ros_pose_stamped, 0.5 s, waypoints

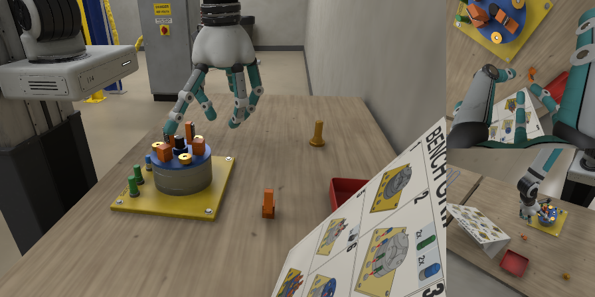R 526 -205 199, 1 1 -100, 96 -27 1, 38, tips 0 -27 147, 113 -37 129, 16 22 146, -16 22 147, -113 -36 129. Base. Camera 626 -697 392, -19 87 -46, 98 20 -4
pose: {position: {x: 0.5257, y: -0.2045, z: 0.1991}, orientation: {x: -0.797, y: -0.604, z: -0.006, w: 0.000}}
gripper: {position: 0.0384}
thumb: {thumb_x: 0.0000, thumb_y: -0.0270, thumb_z: 0.1468}
index: {index_x: 0.1126, index_y: -0.0366, index_z: 0.1289}
middle: {middle_x: 0.0162, middle_y: 0.0222, middle_z: 0.1464}
ring: {ring_x: -0.0158, ring_y: 0.0219, ring_z: 0.1468}
little: {little_x: -0.1127, little_y: -0.0365, little_z: 0.1291}
base: {forward: 0.0000, left: 0.0000, turn_left: 0.000}

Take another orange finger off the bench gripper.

pose: {position: {x: 0.4115, y: -0.1796, z: 0.1957}, orientation: {x: -0.851, y: -0.524, z: -0.002, w: 0.001}}
gripper: {position: 0.0386}
thumb: {thumb_x: 0.0000, thumb_y: -0.0274, thumb_z: 0.1467}
index: {index_x: 0.1127, index_y: -0.0366, index_z: 0.1288}
middle: {middle_x: 0.0164, middle_y: 0.0219, middle_z: 0.1462}
ring: {ring_x: -0.0157, ring_y: 0.0224, ring_z: 0.1464}
little: {little_x: -0.1125, little_y: -0.0368, little_z: 0.1299}
